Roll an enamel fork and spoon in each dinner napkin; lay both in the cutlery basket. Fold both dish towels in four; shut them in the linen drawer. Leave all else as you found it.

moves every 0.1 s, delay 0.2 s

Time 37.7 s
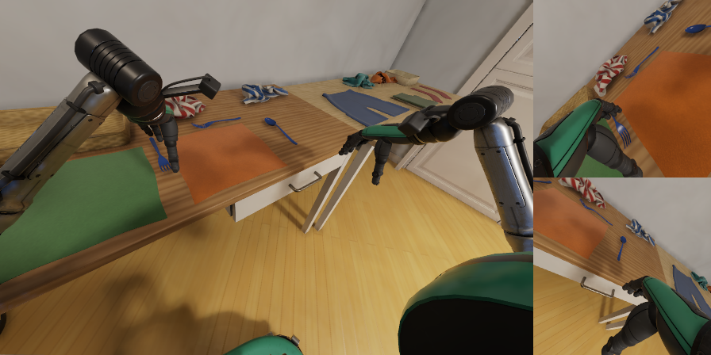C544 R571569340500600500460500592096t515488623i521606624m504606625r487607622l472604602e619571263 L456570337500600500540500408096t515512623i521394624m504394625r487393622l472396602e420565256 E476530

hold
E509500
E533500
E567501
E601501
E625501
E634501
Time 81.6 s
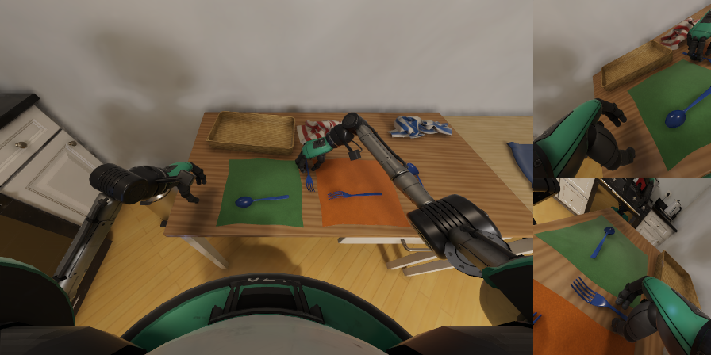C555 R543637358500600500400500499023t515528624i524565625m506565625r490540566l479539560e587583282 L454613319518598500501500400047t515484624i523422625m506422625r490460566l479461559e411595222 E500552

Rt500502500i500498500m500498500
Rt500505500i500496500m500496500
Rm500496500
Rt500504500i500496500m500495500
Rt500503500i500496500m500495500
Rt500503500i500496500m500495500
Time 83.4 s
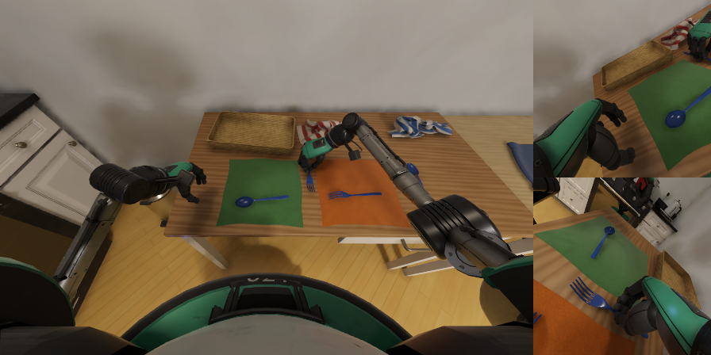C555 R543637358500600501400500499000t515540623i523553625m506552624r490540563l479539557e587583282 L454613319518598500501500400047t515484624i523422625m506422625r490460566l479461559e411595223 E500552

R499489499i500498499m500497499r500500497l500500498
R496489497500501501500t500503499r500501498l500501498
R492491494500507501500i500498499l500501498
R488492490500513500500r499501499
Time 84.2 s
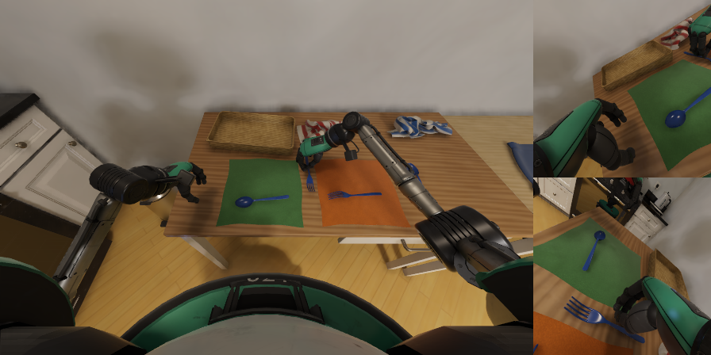C555 R539630355500600501401500514000t516542623i524552625m506550625r490541558l478541553e591585276 L454613319518598500501500400047t515484624i523422625m506422625r490460566l479461559e411595222 E500552

R481496487500517501500
R481496486500517501500
R482496486500517500500
R482496486500517500500
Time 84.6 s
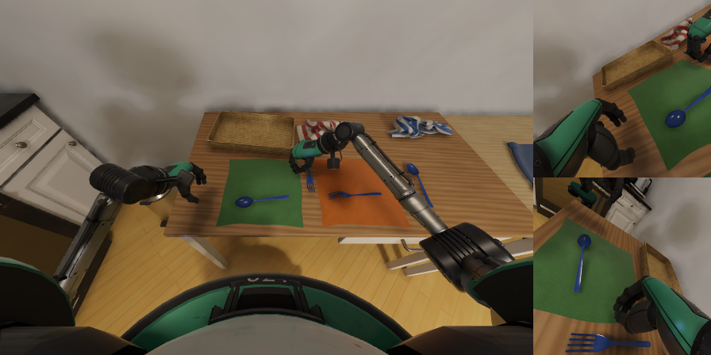C555 R531629349500600500407500538000t516542623i524552625m506550625r490542557l478542552e593589269 L454613319518598500501500400047t515484624i523422625m506422625r490460566l479461559e411595222 E500552

R482497486500517500500
R483498487500517500500
R484499487500518500500
R484501486500518500500
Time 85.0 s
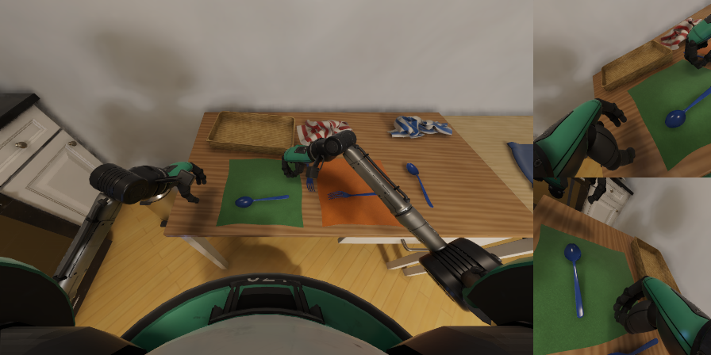C555 R524627344500600501419500559000t516542623i524552625m506550625r490542557l478542552e592593264 L454613319518598500501500400047t515484624i523422625m506422625r490460566l479461559e411595222 E500552

R483501485500517500500
R483501486500517500500
R483500486500517500500
R483500485500517500500
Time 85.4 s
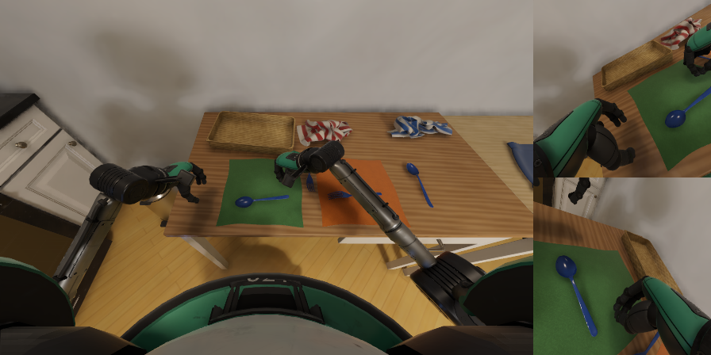C555 R517627338500600500437500577000t516542623i524552625m506550625r490542557l478542552e587597258 L454613319518598500501500400047t515484624i523422625m506422625r490460566l479461559e411595222 E500552

R484500486500517500500
R483500486500517500500
R483501486500518500500
R483501486500518500500
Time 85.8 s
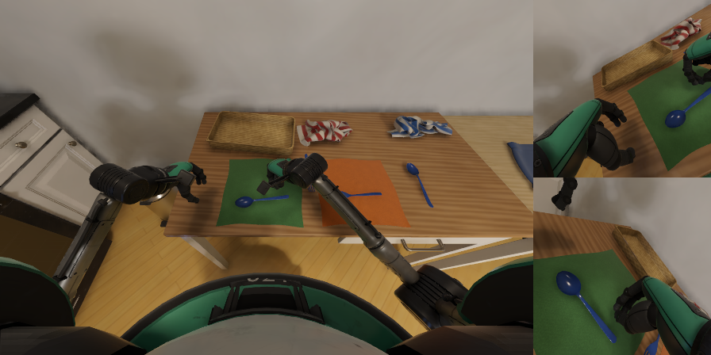C555 R510627332499600501457499590000t516542623i524552625m506550625r490542557l478542552e580602253 L454613319518598500501500400047t515484624i523422625m506422625r490460566l479461559e411595222 E500552

R485502487500517499500e482504496
R487503488500516499500e489501502
R491505492500510500500e494500502
R494508495e497501499
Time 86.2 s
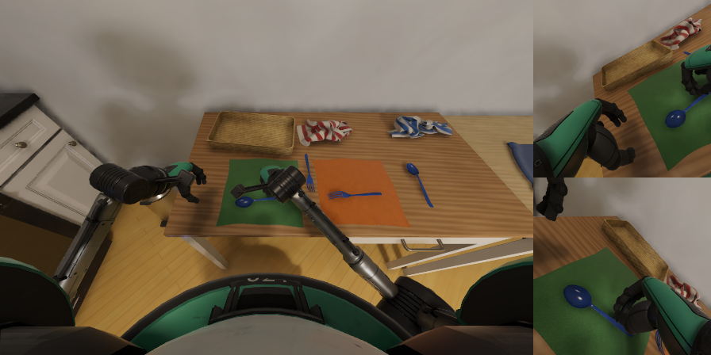C555 R504628326499600501482499598000t516542623i524552625m506550625r490542557l478542552e571605249 L454613319518598500501500400047t515484624i523422625m506422625r490460566l479461559e411595223 E500552

R497511497e499501497
R498512497e501500497
R499508498
hold
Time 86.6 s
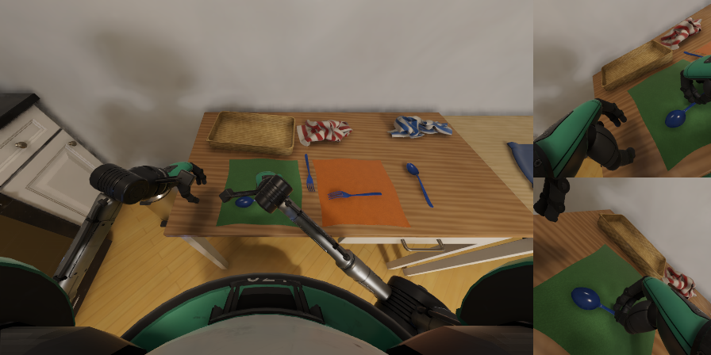C555 R501631324499600501490499600000t516542623i524552625m506550625r490542557l478542552e569605249 L454613319518598500501500400047t515484624i523422625m506422625r490460566l479461559e411595222 E500552

hold
hold
R506494507500496500500t500501499i499499500m500500499r500500501
R512488513500491500500t500495500i500505500m500506500r500499504l500500502
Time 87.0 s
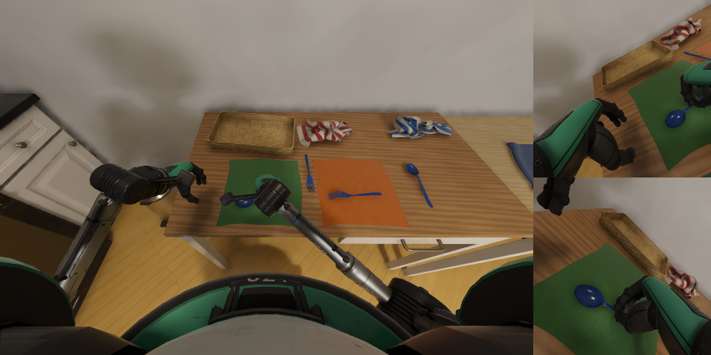C555 R500633323499600501490499600000t516542623i524552625m506550625r490542557l478542552e570605248 L454613319518598500501500400047t515484624i523422625m506422625r490460566l479461559e411595222 E500552

R517484516500488500500t499489501i501511501m500513501l501498505
R518486515500487500500t499487502i500513501m500514501r500499507l501498506
R519492515500484500500m500510501
R519497515500482500500r500499504l500499503
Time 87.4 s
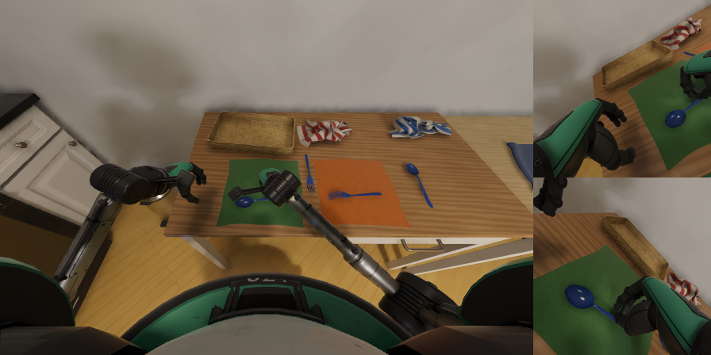C555 R504629327500600501480499598003t515538623i524556625m506556624r490541560l478541554e574604251 L454613319518598500501500400047t515484624i523422625m506422625r490460566l479461559e411595222 E500552

R520500515500480500500
R520500516500480500500r500500501
R520501516500480500500
R519502515500480500500
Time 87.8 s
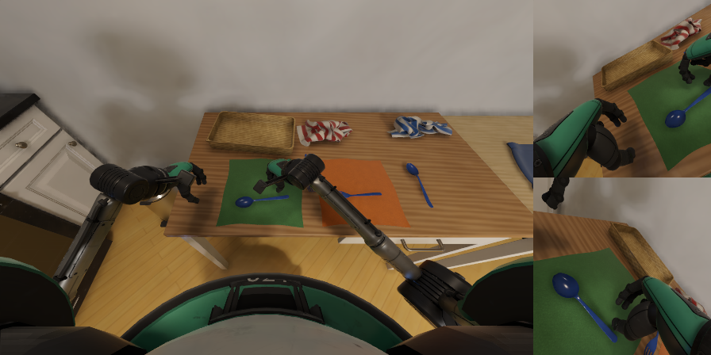C555 R512628334500600501456499590022t515528625i523566626m506565625r490540566l479539559e584600256 L454613319518598500501500400047t515484624i523422625m506422625r490460566l479461559e411595222 E500552

R519502515500480500500
R520501517500480501500
R520500517500480501500
R520500516500480500500
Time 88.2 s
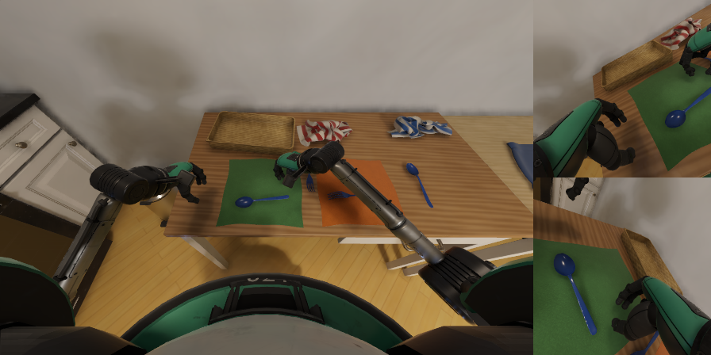C555 R520628340501600501433500574023t515528625i523566626m506565625r490540566l479539560e592594261 L454613319518598500501500400047t515484624i523422625m506422625r490460566l479461559e411595222 E500552

R520501515500480500500
R521501515500480500500
R520501515500480500500
R520501514500480500500
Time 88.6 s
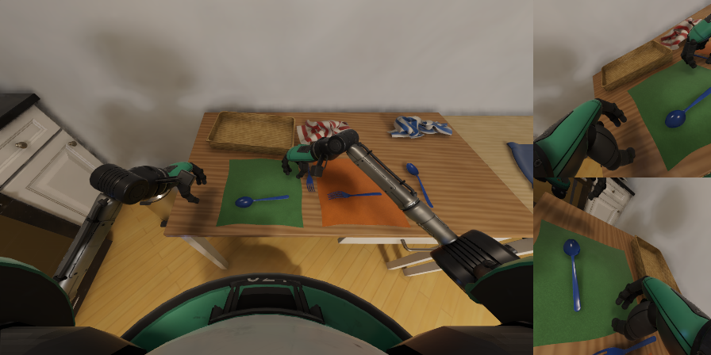C555 R528629347500600501414500552023t515528625i523566626m506565625r490540566l479539560e596588267 L454613319518598500501500400047t515484624i523422625m506422625r490460566l479461559e411595222 E500552

R520501514500480500500
R520500515500480500500
R520500515500480500500
R519502514500481500500
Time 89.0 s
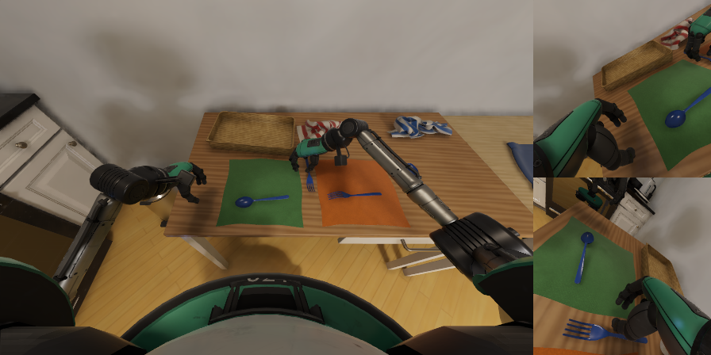C555 R536629353500600501403500526023t515528625i523566626m506565625r490540566l479539560e596584274 L454613319518598500501500400047t515484624i523422625m506422625r490460566l479461559e411595222 E500552

R512507510500488500500
R505511505
R501514501
R500514499
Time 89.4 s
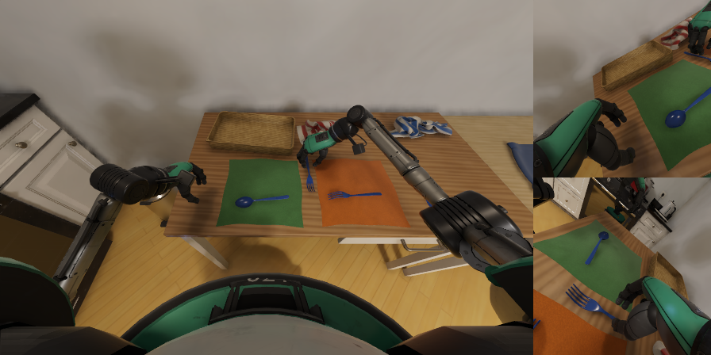C555 R543630359499600500400499501023t515528625i523566626m506565625r490540566l479539560e591579282 L454613319518598500501500400047t515484624i523422625m506422625r490460566l479461559e411595222 E500552

R500512499
R500509500
R500507501
R500506500
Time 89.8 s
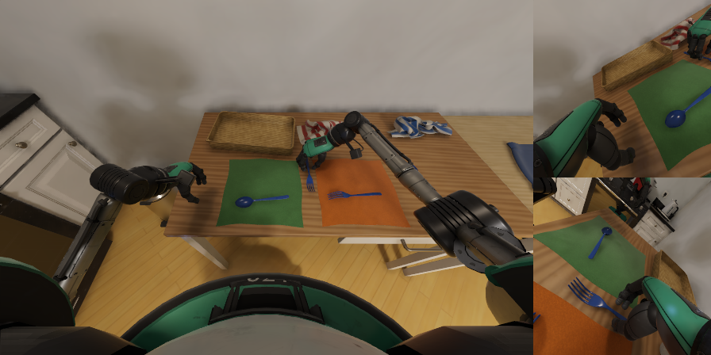C555 R544636359499600500400499501023t515528625i523566626m506565625r490540566l479539560e590580283 L454613319518598500501500400047t515484624i523422625m506422625r490460566l479461559e411595222 E500552

hold
hold
R500496498
R500490497
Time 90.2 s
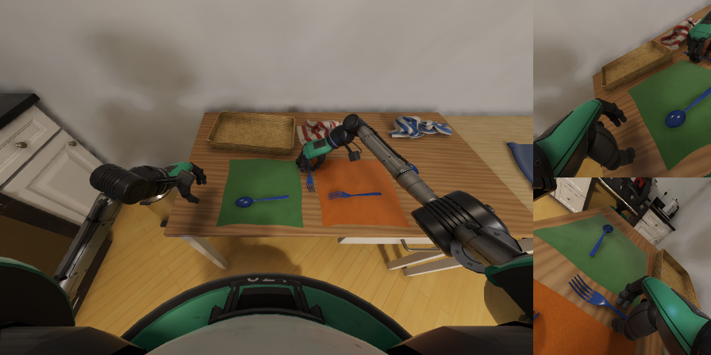C555 R544638359499600500400499501023t515528625i523566626m506565625r490540566l479539560e589581283 L454613319518598500501500400047t515484624i523422625m506422625r490460566l479461559e411595223 E500552

R501486498
R501487498
R501491499
hold
